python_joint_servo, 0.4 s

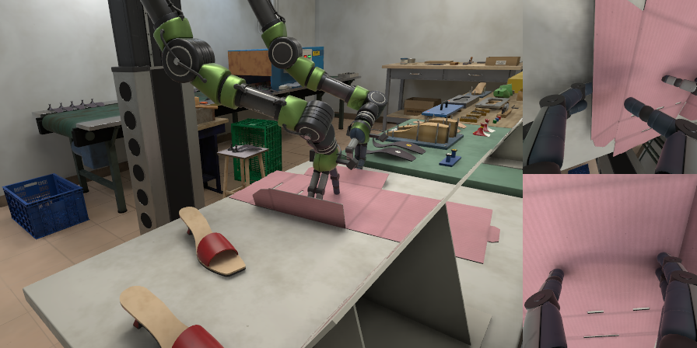R joints -17 20 52 42 -66 90, 538 -10 816, 0 -1 -100, 3 -100 1, 126, tips 0 -76 145, 12 73 147, -12 74 147. L joints 18 21 45 59 -94 63, 521 212 833, -2 -41 -91, 4 -91 40, 40, tips 0 27 130, 12 -23 147, -12 -38 136. Torso joints 779. Base. Camera 924 -817 1213, -56 76 -34, 81 58 -4
right.servo_j([-0.298, 0.355, 0.899, 0.736, -1.154, 1.565])
right.gripper.move(0.126)
right.move_thumb(0.000, -0.076, 0.145)
right.move_index(0.012, 0.073, 0.147)
right.move_middle(-0.012, 0.074, 0.147)
left.servo_j([0.319, 0.359, 0.790, 1.033, -1.635, 1.096])
left.gripper.move(0.040)
left.move_thumb(0.000, 0.027, 0.130)
left.move_index(0.012, -0.023, 0.147)
left.move_middle(-0.012, -0.038, 0.136)
torso.move(0.779)
base.move(0.000, 0.000, 0.000)

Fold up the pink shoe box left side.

right.servo_j([-0.297, 0.359, 0.878, 0.747, -1.145, 1.552])
right.move_thumb(0.000, -0.075, 0.145)
right.move_index(0.012, 0.070, 0.148)
right.move_middle(-0.012, 0.071, 0.148)
left.servo_j([0.319, 0.359, 0.791, 1.033, -1.636, 1.097])
left.gripper.move(0.038)
left.move_index(0.012, -0.017, 0.144)
left.move_middle(-0.012, -0.040, 0.140)
